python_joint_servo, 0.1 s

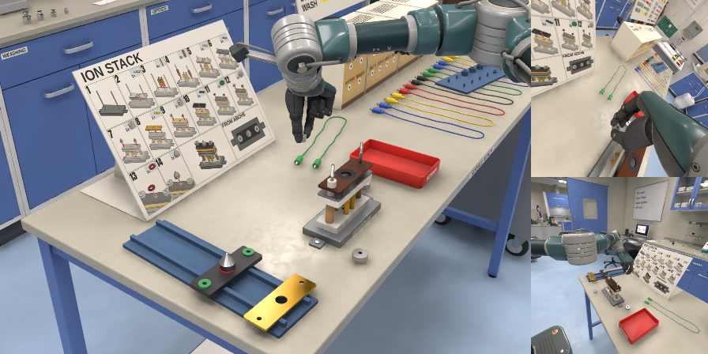R joints 105 61 -106 97 -116 103 -65, 544 -390 158, 1 1 -100, 12 -99 -1, 5, tips 15 35 124, 24 52 125, 6 58 125, -10 42 56, -22 41 51. Torso joints 680. Base. Camera 167 528 636, 38 -78 -50, -90 -44 0
arm.servo_j([1.834, 1.065, -1.846, 1.693, -2.030, 1.792, -1.132])
arm.gripper.move(0.005)
arm.move_thumb(0.015, 0.035, 0.124)
arm.move_index(0.024, 0.052, 0.125)
arm.move_middle(0.006, 0.058, 0.125)
arm.move_ring(-0.010, 0.042, 0.056)
arm.move_little(-0.022, 0.041, 0.051)
torso.move(0.680)
base.move(0.000, 0.000, 0.000)

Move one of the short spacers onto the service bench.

arm.servo_j([1.707, 0.990, -1.861, 1.593, -2.017, 1.772, -0.937])
arm.gripper.move(0.000)
arm.move_thumb(0.015, 0.046, 0.121)
arm.move_index(0.022, 0.047, 0.124)
arm.move_middle(0.006, 0.051, 0.122)
arm.move_ring(-0.011, 0.042, 0.056)
arm.move_little(-0.021, 0.041, 0.051)
